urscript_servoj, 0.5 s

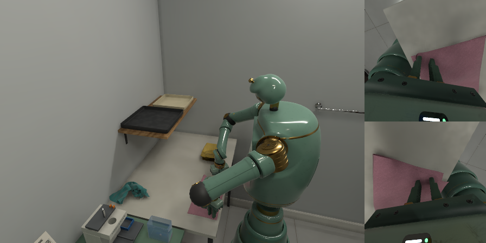R joints 63 33 -108 111 74 -83 -6, 300 -124 14, -1 0 -100, -87 -50 1, 22. L joints 73 35 -122 114 72 -72 -5, 293 156 14, -1 1 -100, 86 -51 -2, 20. Torso joints 392. Base. Camera 144 1048 1010, 29 -85 -43, -95 -30 -3
servoj([1.0996, 0.5750, -1.8909, 1.9401, 1.2974, -1.4479, -0.1070]) # right
rq_move(204) # right
servoj([1.2780, 0.6029, -2.1296, 1.9943, 1.2564, -1.2606, -0.0914]) # left
rq_move(209) # left
set_torso([0.392])
set_base([0.000, 0.000, 0.0000])

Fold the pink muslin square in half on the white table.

servoj([1.0921, 0.5842, -1.8985, 1.9552, 1.2830, -1.4513, -0.0946]) # right
rq_move(176) # right
servoj([1.2702, 0.6111, -2.1351, 2.0019, 1.2411, -1.2603, -0.0845]) # left
rq_move(189) # left
set_base([0.000, 0.000, -0.0001])
